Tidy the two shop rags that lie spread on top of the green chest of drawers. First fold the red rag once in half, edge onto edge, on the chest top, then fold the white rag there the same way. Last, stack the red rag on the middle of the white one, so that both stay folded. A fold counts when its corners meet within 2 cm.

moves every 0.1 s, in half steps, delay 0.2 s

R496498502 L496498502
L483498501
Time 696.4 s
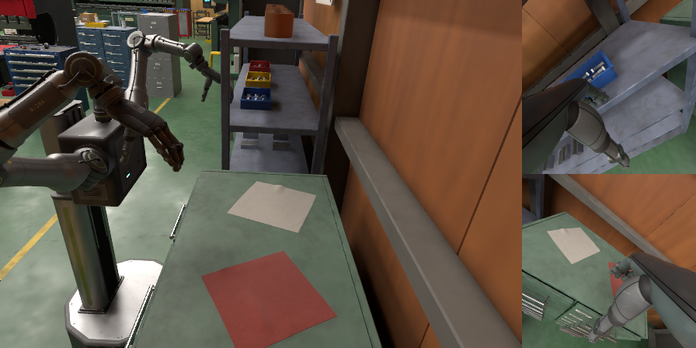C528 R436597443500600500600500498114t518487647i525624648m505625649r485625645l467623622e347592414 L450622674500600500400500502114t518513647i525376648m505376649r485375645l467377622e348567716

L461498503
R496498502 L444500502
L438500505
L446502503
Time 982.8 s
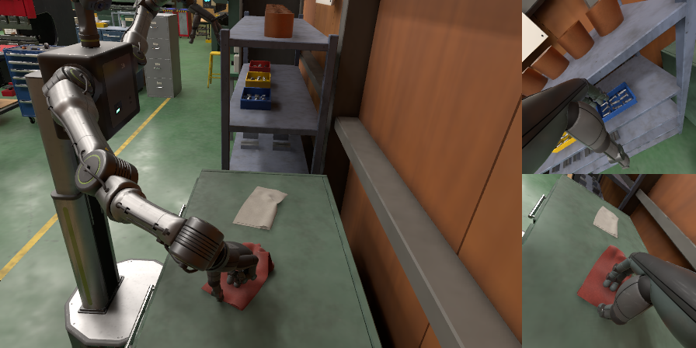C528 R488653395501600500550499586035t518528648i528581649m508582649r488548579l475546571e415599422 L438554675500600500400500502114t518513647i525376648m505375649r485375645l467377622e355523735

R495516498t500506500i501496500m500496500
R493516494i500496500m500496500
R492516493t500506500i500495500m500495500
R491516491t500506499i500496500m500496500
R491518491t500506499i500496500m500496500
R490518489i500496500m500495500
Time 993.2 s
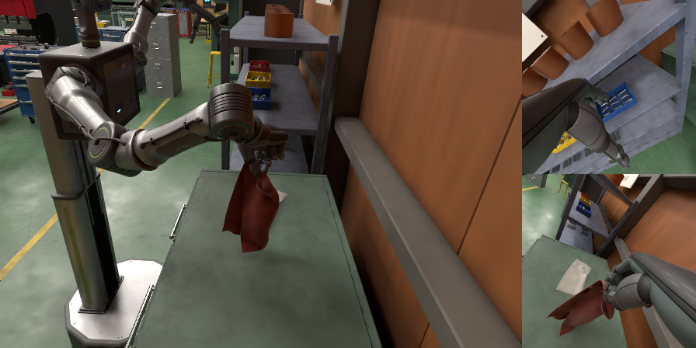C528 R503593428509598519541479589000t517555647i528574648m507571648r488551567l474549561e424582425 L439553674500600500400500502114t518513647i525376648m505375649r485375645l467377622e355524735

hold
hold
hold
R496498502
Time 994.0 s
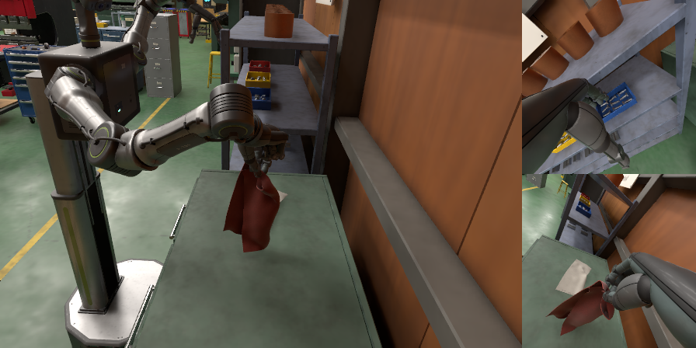C528 R503593428509598519541479589000t517555647i528574648m507571648r488551567l474549561e424582425 L439553674500600500400500502114t518513647i525376648m505375649r485375645l467377622e355523735

hold
hold
hold
hold
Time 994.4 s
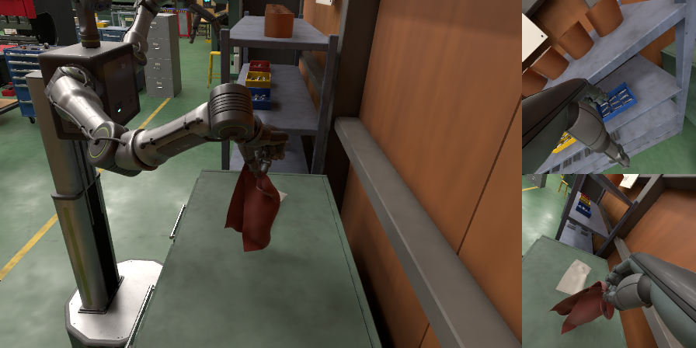C528 R503593428509598519541479589000t517555647i528574648m507571648r488551567l474549561e424582425 L439553674500600500400500502114t518513647i525376648m505375649r485375645l467377622e355523735

hold
hold
hold
hold
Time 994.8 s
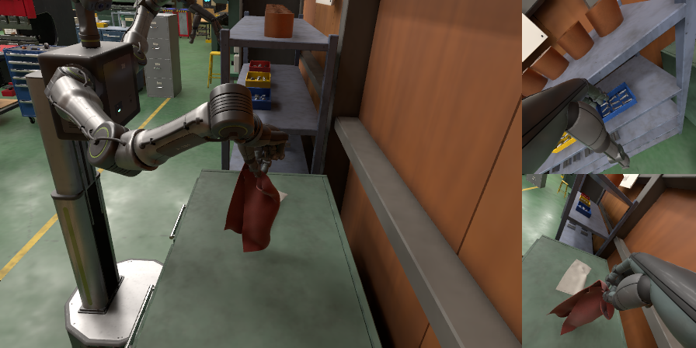C528 R503593428509598519541479589000t517555647i528574648m507571648r488551567l474549561e424582425 L439553674500600500400500502114t518513647i525376648m505375649r485375645l467377622e354523735

hold
hold
hold
hold
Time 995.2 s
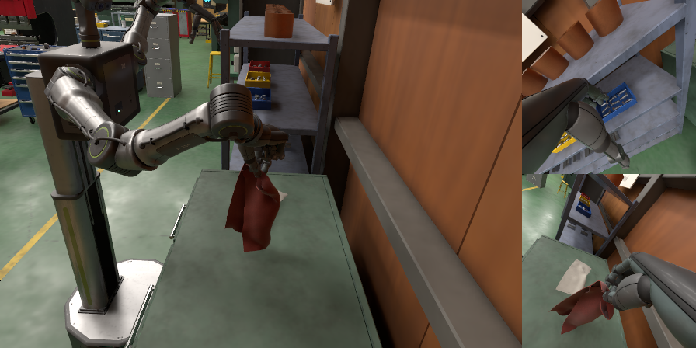C528 R503593428509598519541479589000t517555647i528574648m507571648r488551567l474549561e424582425 L439553674500600500400500502114t518513647i525376648m505375649r485375645l467377622e354523735

hold
hold
hold
hold
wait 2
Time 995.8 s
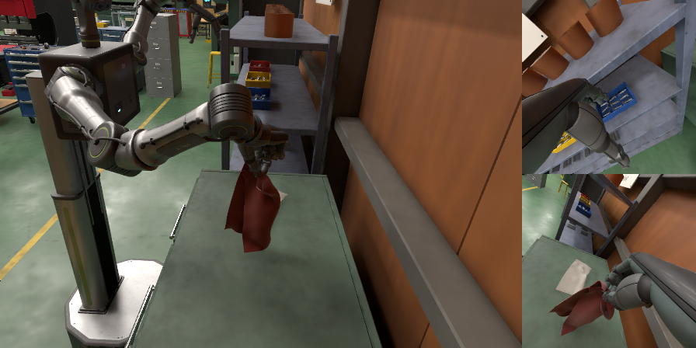C528 R503593428509598519541479589000t517555647i528574648m507571648r488551567l474549561e424582425 L439553674500600500400500502114t518513647i525376648m505375649r485375645l467377622e354523735

hold
R497498504
R496496515501500497500
R495494531501498497500
R492492554504494498500
R492488577505492497500
R489486600508490498500
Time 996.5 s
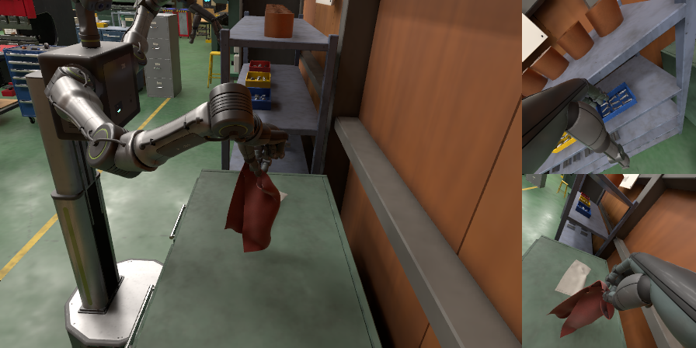C528 R503593429510598519541479589000t517555647i528574648m507571648r488551567l474549561e423583424 L439553674500600500400500502114t518513647i525376648m505375649r485375645l467377622e355523735

R491484617507490497500
R493486627508488498500
R499488631508490498500
R508490629510492498500
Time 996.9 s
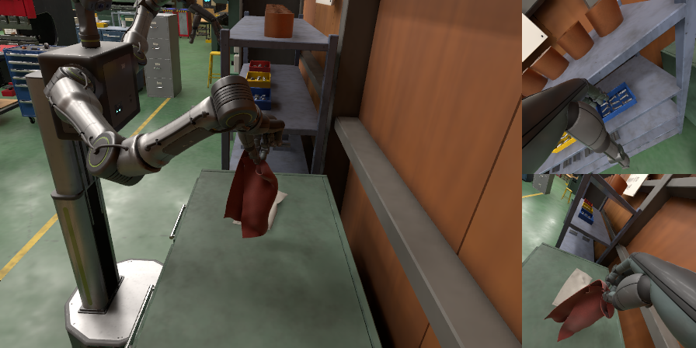C528 R502591444510597522536476590000t517555647i528574648m507571648r488551567l474549561e422588425 L439553674500600500400500502114t518513647i525376648m505375649r485375645l467377622e354523735

R517492629512494497500
R524494626512496497500
R528496626512498497500
R530498625512498497500
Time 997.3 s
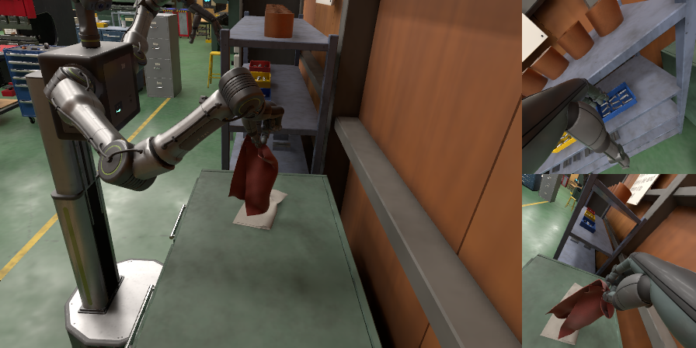C528 R503590466510596526532472591000t517555647i528574648m507571648r488551567l474549561e427595430 L439554674500600500400500502114t518513647i525376648m505375649r485375645l467377622e354523735

R530498625512498497500
R530498625511498495500
R530498625509498496500
R531500622511498495500
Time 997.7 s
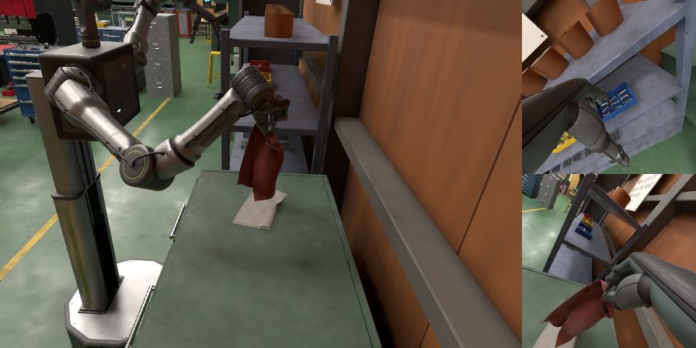C528 R509590487511594532530466589000t517555647i528574648m507571648r488551567l474549561e435601440 L439554674500600500400500502114t518513647i525376648m505375649r485375645l467377622e354523735

R530504621512498497500
R529510614
R527516604507500497500
R523518586
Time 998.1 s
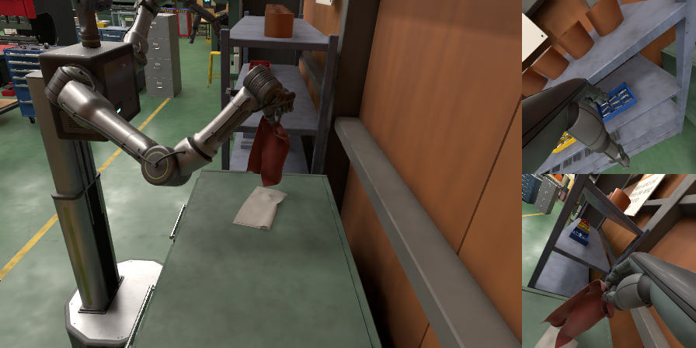C528 R515590508512592538528460587000t517555647i528574648m507571648r488551567l474549561e443606453 L439554675500600500400500502114t518513647i525376648m505375649r485375645l467377622e354523735

R517518569505500497500
R511514548
R506510532504500498500
hold
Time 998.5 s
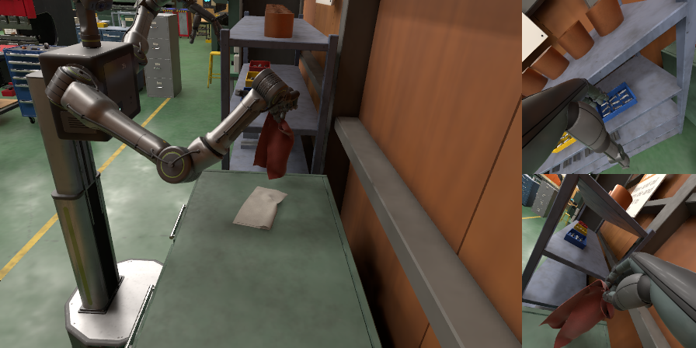C528 R520593524513591541527457586000t517555647i528574648m507571648r488551567l474549561e448611466 L439554675500600500400500502114t518513647i525376648m505375649r485375645l467377622e354523735

hold
hold
hold
hold
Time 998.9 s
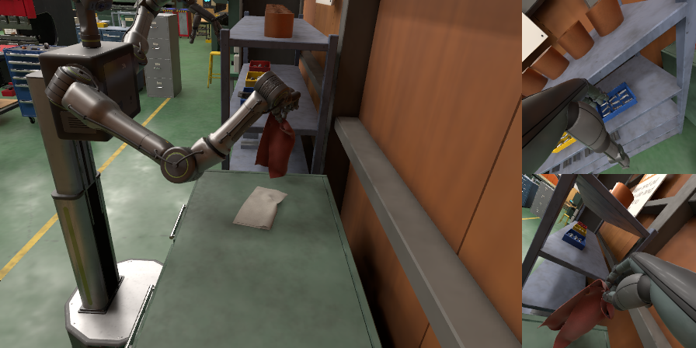C528 R521594529513590542527456586000t517555647i528574648m507571648r488551567l474549561e449612469 L439554675500600500400500502114t518513647i525376648m505375649r485375645l467377622e355524735

hold
R497498495
R498498492
hold
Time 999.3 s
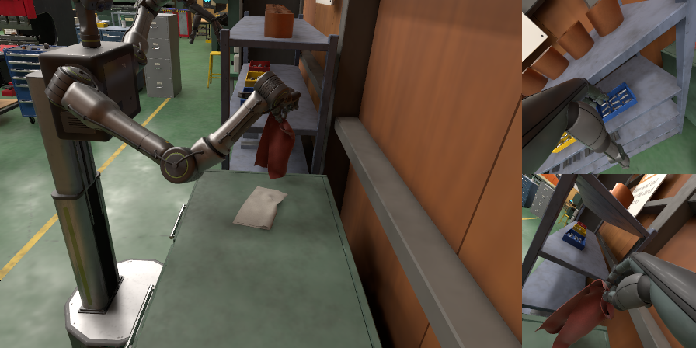C528 R521594529514590542527456586000t517555647i528574648m507571648r488551567l474549561e448612469 L439554675500600500400500502114t518513647i525376648m505375649r485375645l467377622e355524735

hold
hold
hold
hold
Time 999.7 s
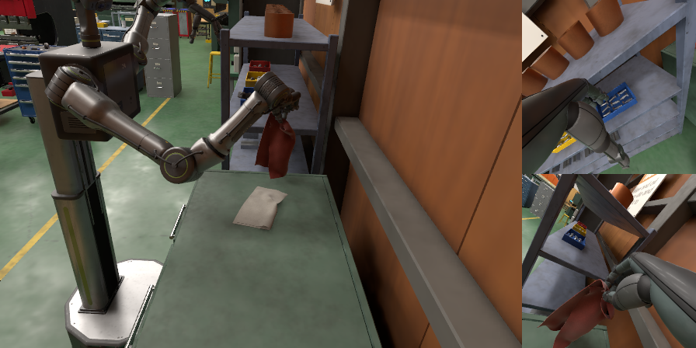C528 R521594528514590542527456586000t517555647i528574648m507571648r488551567l474549561e448612469 L439554675500600500400500502114t518513647i525376648m505375649r485375645l467377622e355524735

hold
hold
hold
hold
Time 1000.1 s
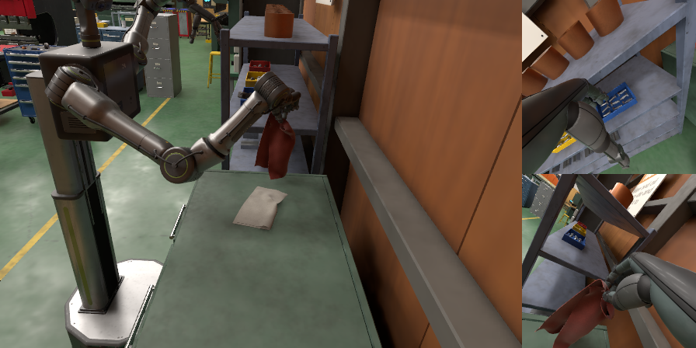C528 R521594528514590542527456586000t517555647i528574648m507571648r488551567l474549561e448612469 L439554675500600500400500502114t518513647i525376648m505375649r485375645l467377622e355524735

hold
hold
hold
hold
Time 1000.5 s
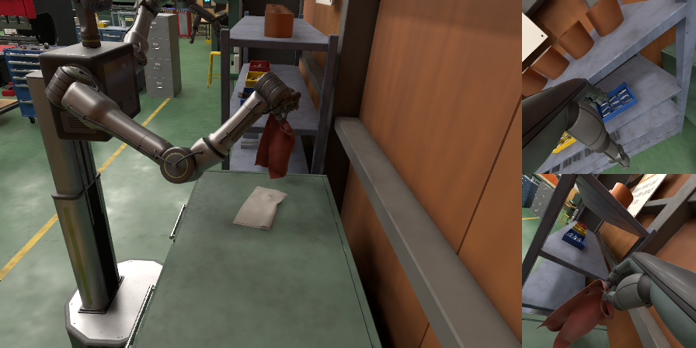C528 R521594528514590542527456586000t517555647i528574648m507571648r488551567l474549561e448612469 L439554675500600500400500502114t518513647i525376648m505375649r485375645l467377622e355524735

hold
hold
hold
hold
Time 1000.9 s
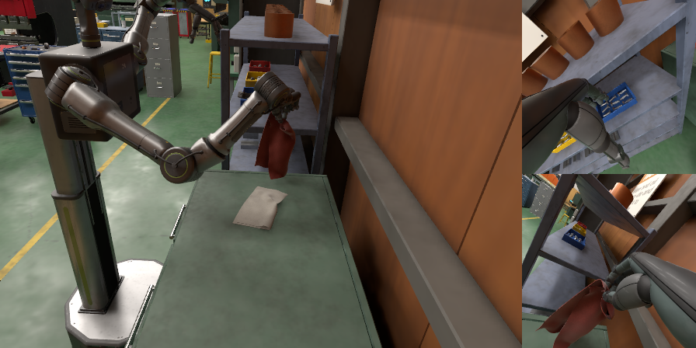C528 R521594528514590542527456586000t517555647i528574648m507571648r488551567l474549561e448612469 L439554675500600500400500502114t518513647i525376648m505375649r485375645l467377622e355524735

hold
hold
hold
hold
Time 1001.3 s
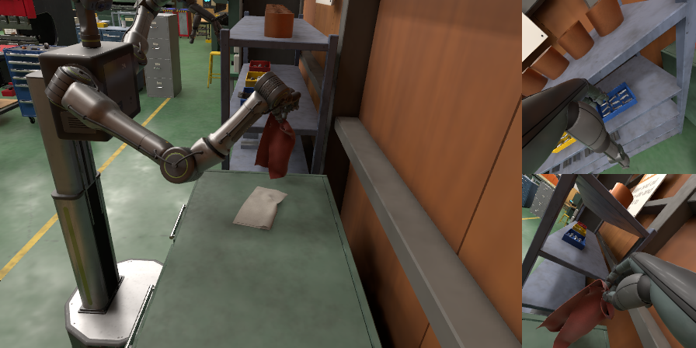C528 R521594528514590542527456586000t517555647i528574648m507571648r488551567l474549561e448612469 L439554675500600500400500502114t518513647i525376648m505375649r485375645l467377622e355524735

hold
R494498496500504500500
R493496494500510500500
R489496492500518500500
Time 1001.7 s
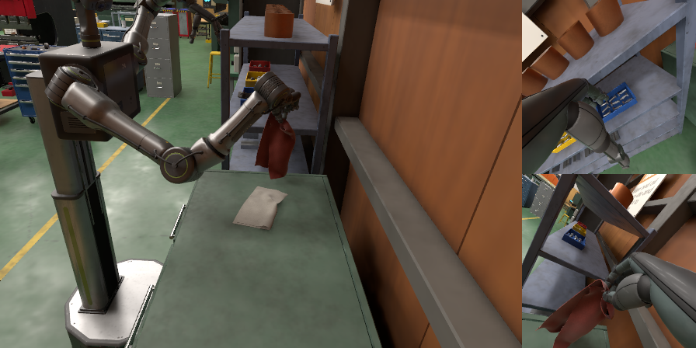C528 R521594528514590542527456586000t517555647i528574648m507571648r488551567l474549561e448612469 L439554675500600500400500502114t518513647i525376648m505375649r485375645l467377622e355524735

R488492488500524500500
R484492485500532500500
R483492483498536501500
R483492483498538501500
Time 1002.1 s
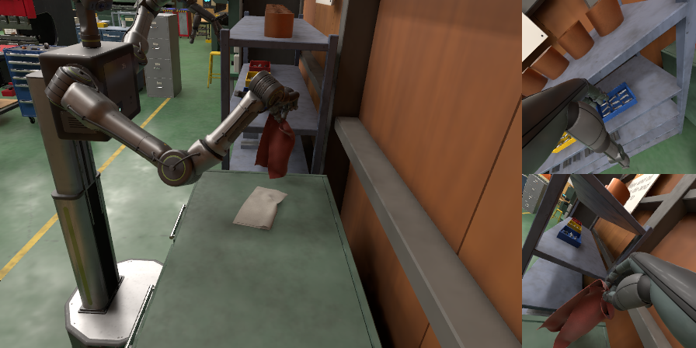C528 R520594527517590540534456583000t517555647i528574648m507571648r488551567l474549561e447614467 L439554675500600500400500502114t518513647i525376648m505375649r485375645l467377622e355524735

R483494483498538501500
R482494484500538500500
R482496484500538500500
R482498486500538500500
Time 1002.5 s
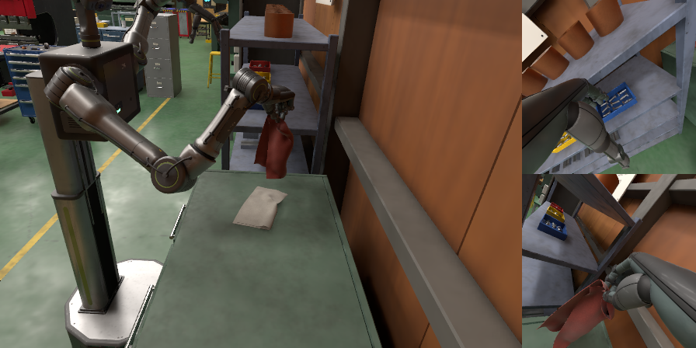C528 R518593525524590535552457574000t517555647i528574648m507571648r488551567l474549561e443618463 L439554675500600500400500502114t518513647i525376648m505375649r485375645l467377622e355524735

R484500485498538501500
R484502485498538501500
R484500485498538501500
R484502485499540503500
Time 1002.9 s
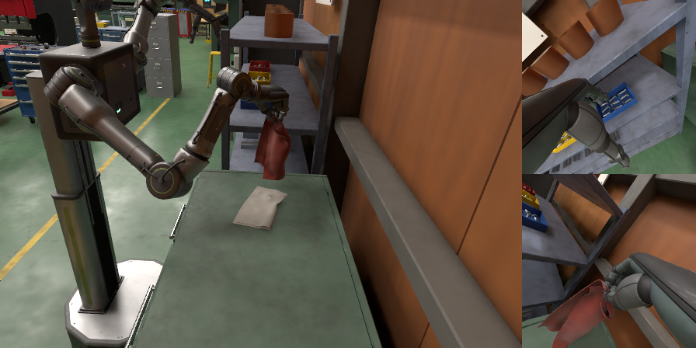C528 R516593522531591529567457561000t517555647i528574648m507571648r488551567l474549561e440622462 L439554675500600500400500502114t518513647i525376648m505375649r485375645l467377622e355523735

R484502485499540503500
R484504485498538501500
R485502487498536501500
R485502487498530501500
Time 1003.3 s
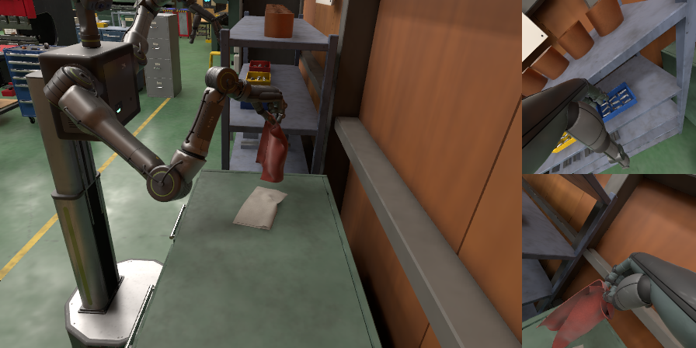C528 R514593519536591521580458544000t517555647i528574648m507571648r488551567l474549561e439625464 L439554675500600500400500502114t518513647i525376648m505375649r485375645l467377622e354523735

R489500490498526501500
R491500491498518501500
R495500494498512501500
R496500495
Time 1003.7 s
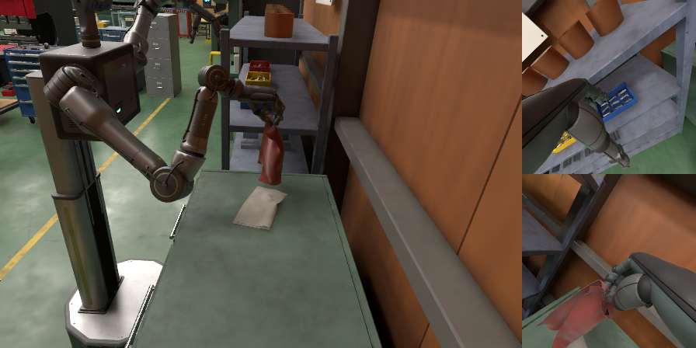C528 R512594517539591513587459528000t517555647i528574648m507571648r488551567l474549561e440628469 L439554675500600500400500502114t518513647i525376648m505375649r485375645l467377622e354523735

hold
R496498497500502500500
R496498497
hold
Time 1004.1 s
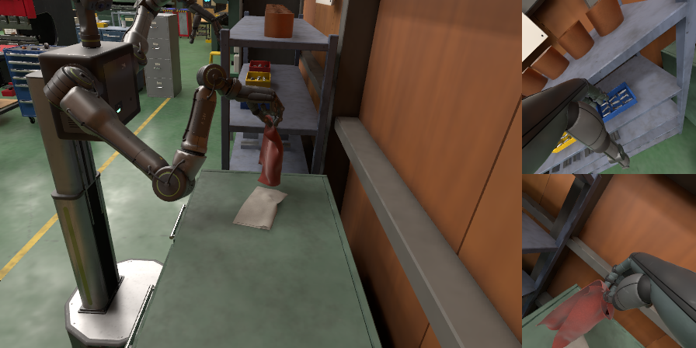C528 R512594517539591511588459524000t517555647i528574648m507571648r488551567l474549561e440629472 L439554675500600500400500502114t518513647i525376648m505375649r485375645l467377622e355524735

hold
hold
hold
hold
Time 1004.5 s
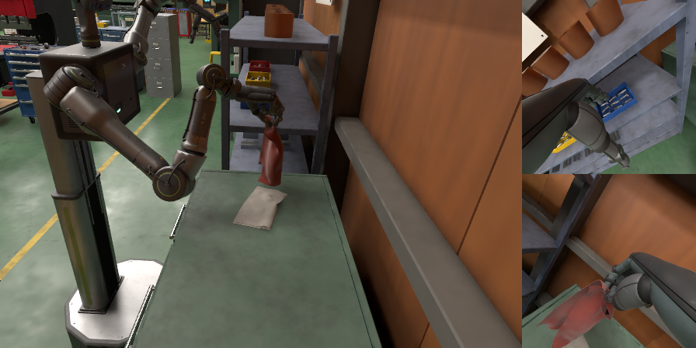C528 R512594517539591510588459523000t517555647i528574648m507571648r488551567l474549561e440629472 L439554675500600500400500502114t518513647i525376648m505375649r485375645l467377622e355524735

hold
R499508494498500505500
R500518491497500512500
R503526488495500518500
R504528485496500520500
R501526479494498516500
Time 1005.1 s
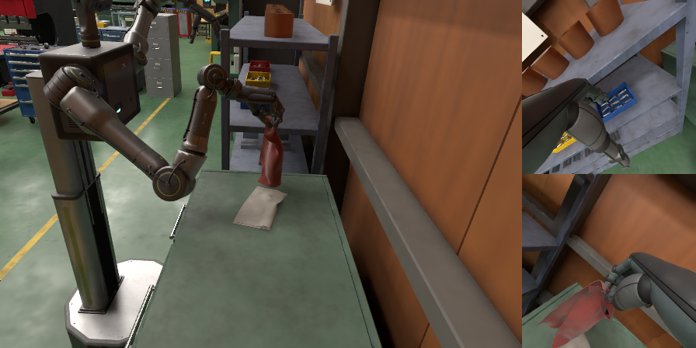C528 R512596516537592510589462524000t517555647i528574648m507571648r488551567l474549561e441629472 L439554675500600500400500502114t518513647i525376648m505375649r485375645l467377622e355524735

R498522472497498512500
R495518465
R493514461500498504500
R491510462499496503500
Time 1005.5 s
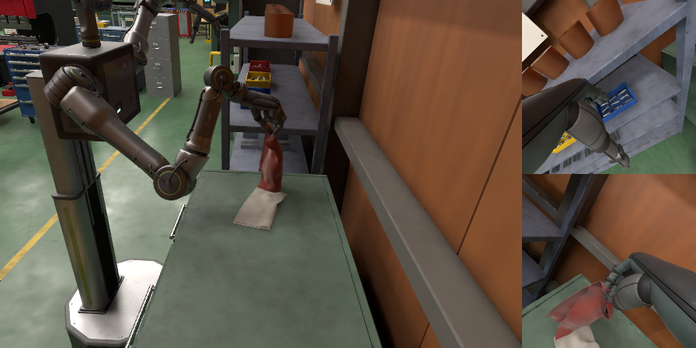C528 R513600514527596507592472525000t517555647i528574648m507571648r488551567l474549561e441628471 L439554675500600500400500502114t518513647i525376648m505375649r485375645l467377622e355524735

R493508461
R494506468500496500500
R494506474
R495504485
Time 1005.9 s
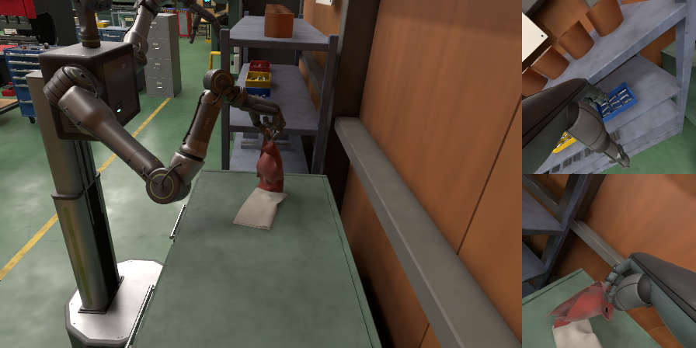C528 R512603508525597507593474527000t517555647i528574648m507571648r488551567l474549561e438627464 L439554675500600500400500502114t518513647i525376648m505375649r485375645l467377622e355524735

hold
hold
hold
hold
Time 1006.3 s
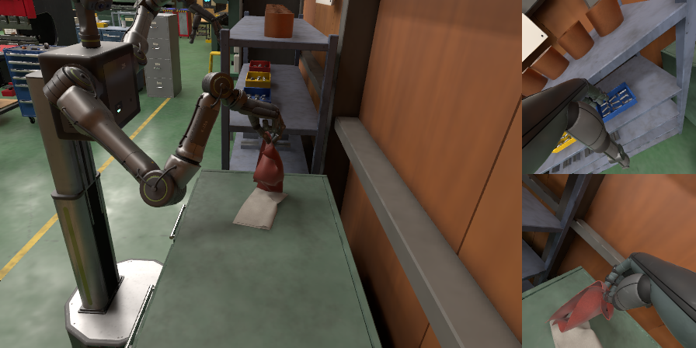C528 R511604504525597508592474528000t517555647i528574648m507571648r488551567l474549561e436627460 L439554675500600500400500502114t518513647i525376648m505375649r485375645l467377622e355524735

hold
hold
hold
hold
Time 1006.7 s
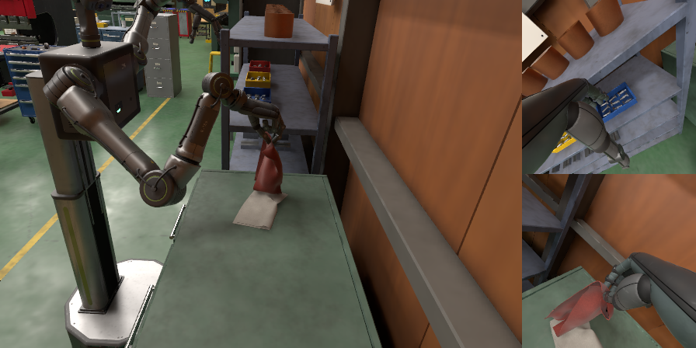C528 R511604505525597507592474528000t517555647i528574648m507571648r488551567l474549561e436627460 L439554675500600500400500502114t518513647i525376648m505375649r485375645l467377622e355524735

hold
hold
hold
hold
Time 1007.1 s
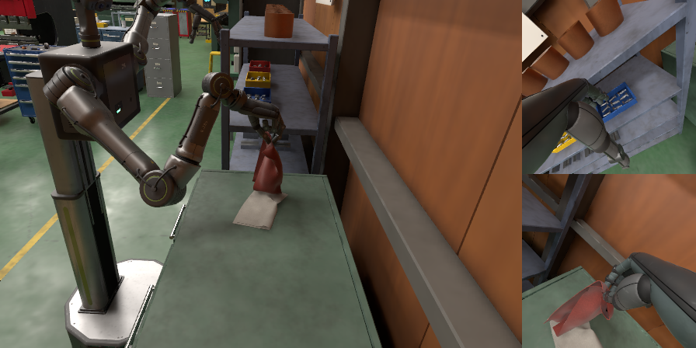C528 R511604504525596508592474528000t517555647i528574648m507571648r488551567l474549561e436627460 L439554675500600500400500502114t518513647i525376648m505375649r485375645l467377622e355524735

hold
R496498497
hold
hold
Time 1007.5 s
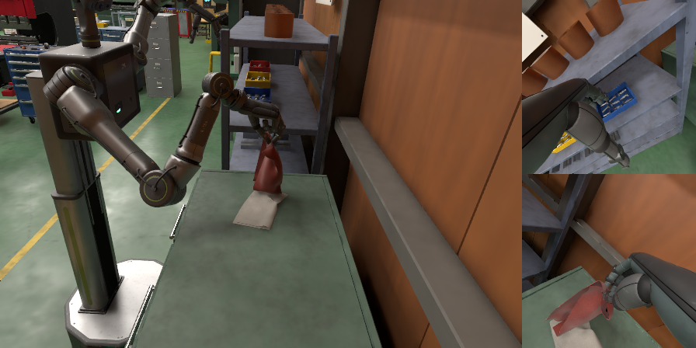C528 R511604505525596508592474528000t517555647i528574648m507571648r488551567l474549561e436627460 L439554675500600500400500502114t518513647i525376648m505375649r485375645l467377622e355524735

hold
R503502492501498502500
R507506486
R512510479500496500500
R513512476500496500500
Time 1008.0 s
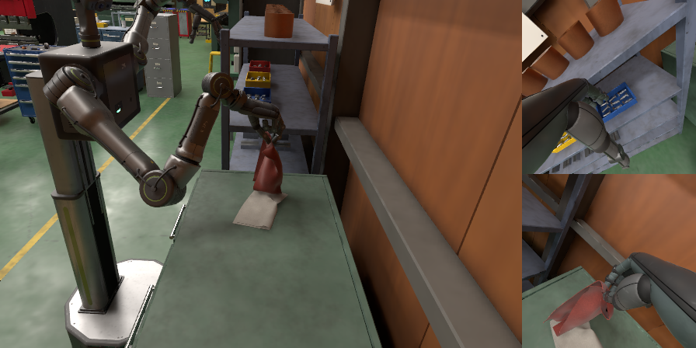C528 R511604504525597508592474528000t517555647i528574648m507571648r488551567l474549561e435627460 L439554675500600500400500502114t518513647i525376648m505375649r485375645l467377622e355524735

R513510476500496500500
R509508482
R504504489
hold
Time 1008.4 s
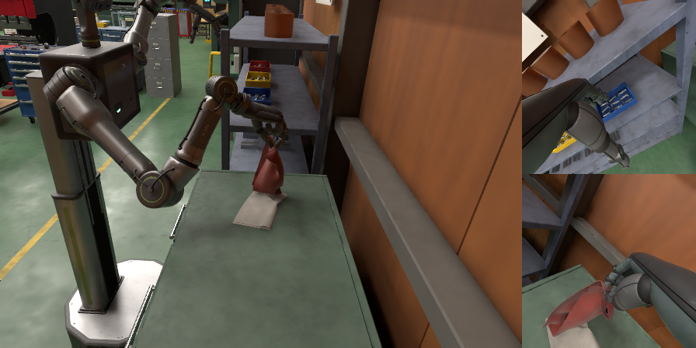C528 R514606501524597508592475530000t517555647i528574648m507571648r488551567l474549561e434626457 L439554675500600500400500502114t518513647i525376648m505375649r485375645l467377622e355524735

hold
hold
hold
hold
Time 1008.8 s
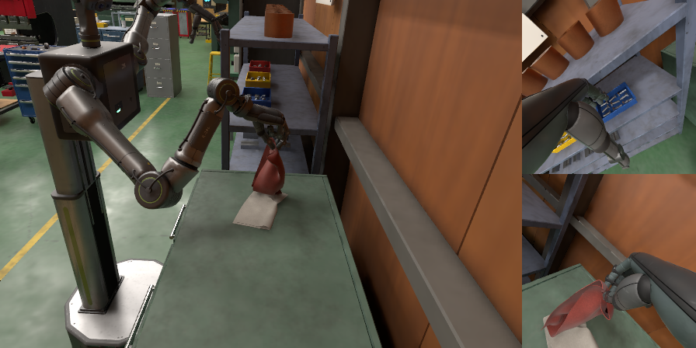C528 R515607500524597508592475531000t517555647i528574648m507571648r488551567l474549561e433626456 L439554675500600500400500502114t518513647i525376648m505375649r485375645l467377622e355524735

hold
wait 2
R498500490500494500500
R497502479500490500500
R498506468501484497500
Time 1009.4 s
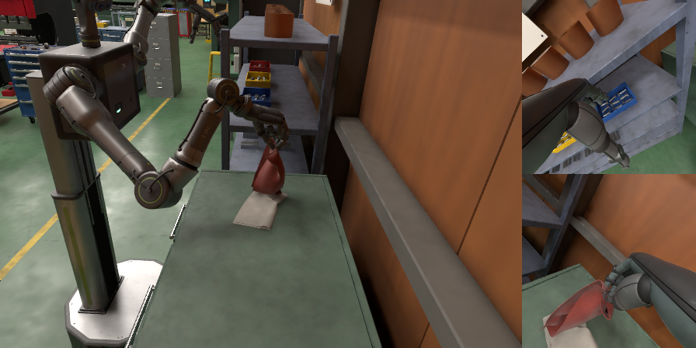C528 R515607500524597508592475531000t517555647i528574648m507571648r488551567l474549561e433626456 L439554675500600500400500502114t518513647i525376648m505375649r485375645l467377622e355524735

R497508461501482497500
R496510458501478497500
R495510456502476499500
R493512457502476499500
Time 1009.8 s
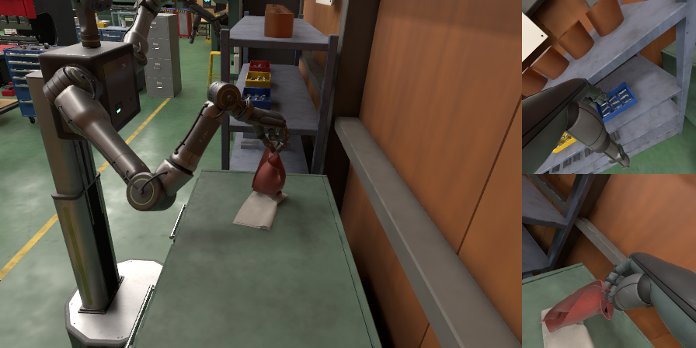C528 R515608495524597510588474539000t517555647i528574648m507571648r488551567l474549561e430625450 L439554675500600500400500502114t518513647i525376648m505375649r485375645l467377622e355524735

R492512460502476499500
R491510467500480500500
R493508475500486500500
R493504486500492500500
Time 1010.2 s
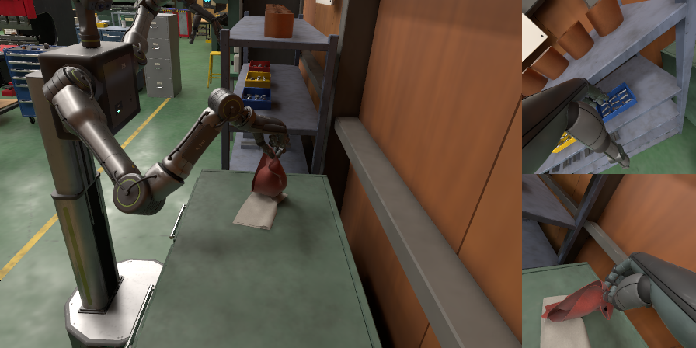C528 R514610489522596514582474551000t517555647i528574648m507571648r488551567l474549561e425622442 L439554674500600500400500502114t518513647i525376648m505375649r485375645l467377622e355524735

hold
hold
hold
hold
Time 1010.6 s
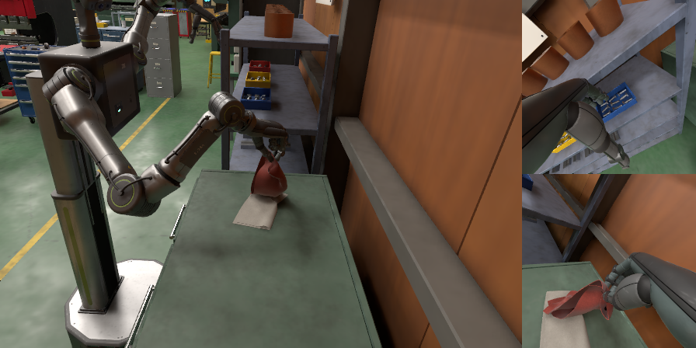C528 R513611486522597515579474555000t517555647i528574648m507571648r488551567l474549561e423621439 L439554674500600500400500502114t518513647i525376648m505375649r485375645l467377622e355523735

hold
R498498501
hold
hold
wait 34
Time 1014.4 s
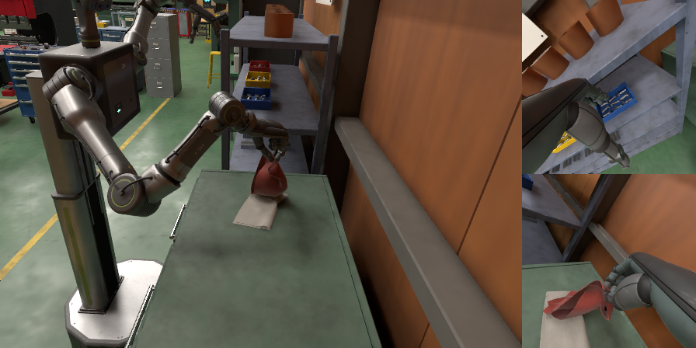C528 R513611486522597515579474555000t517555647i528574648m507571648r488551567l474549561e423621439 L439554675500600500400500502114t518513647i525376648m505375649r485375645l467377622e355523735

hold
hold
hold
hold
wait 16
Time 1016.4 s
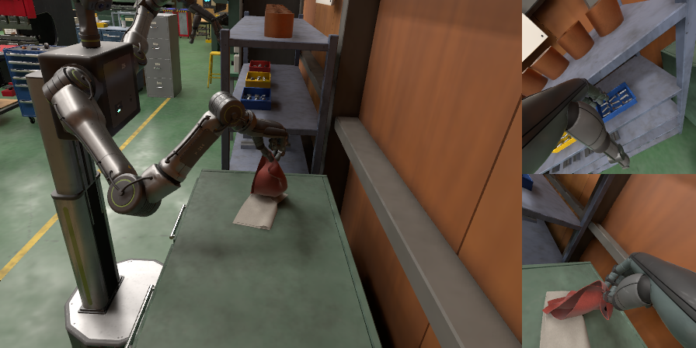C528 R513611486522597515579474555000t517555647i528574648m507571648r488551567l474549561e423621439 L439554675500600500400500502114t518513647i525376648m505375649r485375645l467377622e355523735

hold
hold
hold
hold
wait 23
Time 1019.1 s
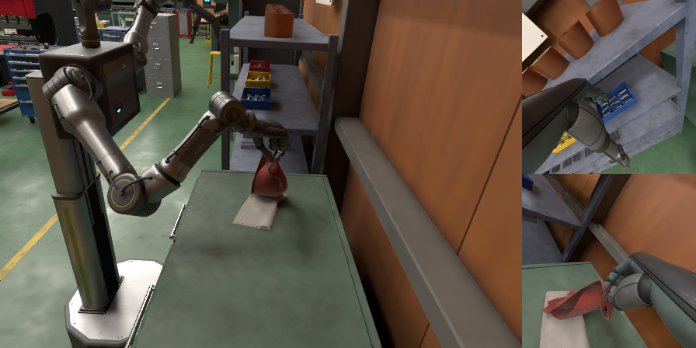C528 R513611486522597515579474555000t517555647i528574648m507571648r488551567l474549561e423621439 L439554675500600500400500502114t518513647i525376648m505375649r485375645l467377622e355523735

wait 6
R497492508500504500500
R498486519500510500500
R496478535499516503500
R497472546499522503500
